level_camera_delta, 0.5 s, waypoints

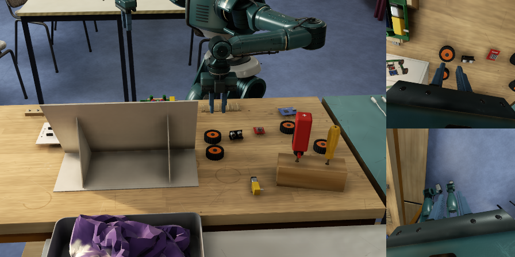R -277 640 1810, 0 100 0, -50 0 86, 30. L 79 726 1263, -1 100 -5, 100 1 5, 27. Base. Camera 844, 0 54 84, 100 0 0

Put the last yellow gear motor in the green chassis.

R500500500 L570510420493499499504 B500500500
